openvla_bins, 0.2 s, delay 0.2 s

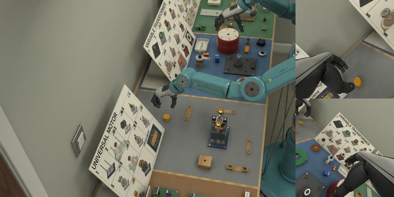R 390 -332 1969, 10 69 72, -96 -13 25, 96, tips 15 -12 123, 21 106 124, 4 106 125. L 79 29 1816, 10 69 72, 96 12 -25, 44, tips 16 -17 124, 24 -76 125, 6 -76 126. Base. Camera 2280, -10 -69 -72

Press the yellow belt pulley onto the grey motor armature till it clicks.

128 128 128 128 128 128 255 128 128 128 128 128 128 128 128 128 129 135 136 128 128 128 116 128 128 128 128 128 128 128 128 128 128 128 128
